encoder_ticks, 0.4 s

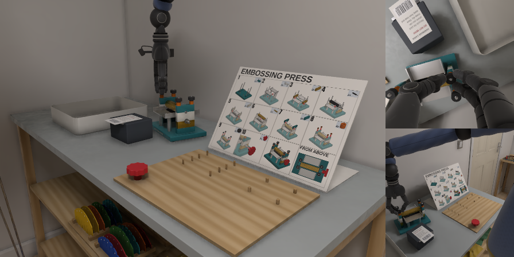R joints 76 8 -97 75 -78 -11 96, 784 109 164, 0 0 -100, 48 88 0, 12, tips 0 -19 177, 15 16 178, -15 16 178. Torso joints 948. Base. Camera 107 -975 389, 58 76 -29, 79 -61 0
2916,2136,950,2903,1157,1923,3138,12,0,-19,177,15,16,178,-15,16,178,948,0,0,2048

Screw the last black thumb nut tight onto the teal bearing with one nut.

2879,2136,1017,2895,1111,1868,3638,1,0,-9,174,15,9,175,-15,11,177,946,0,0,2048
